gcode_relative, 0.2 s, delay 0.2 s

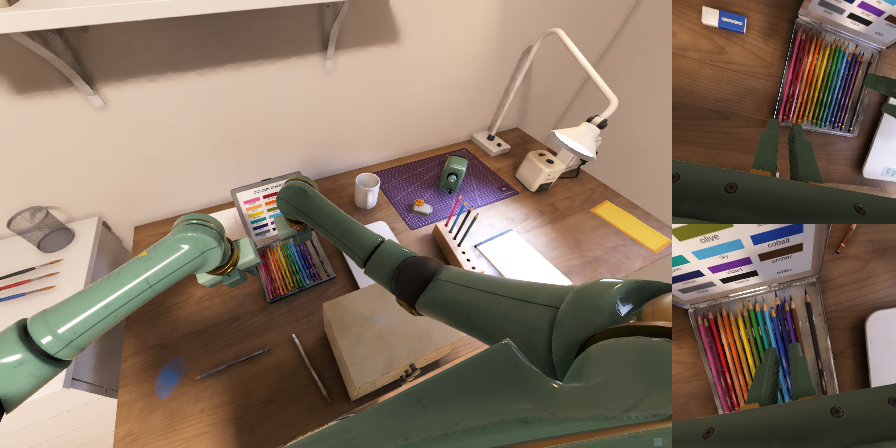R 567 -106 84, 25 1 -97, 4 -100 0, 12. L 477 38 139, 25 -18 -95, 3 -98 20, 12. Base. Head -22 50. Camera 120 -29 675, 59 -24 -77, -38 -93 0

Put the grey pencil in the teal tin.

T1 G91 G1 X-0.3 Y0.1 Z0.1 A0.1 B0.1 C-0.2 S12.4
T2 G91 G1 X0.7 Y-0.4 Z-0.9
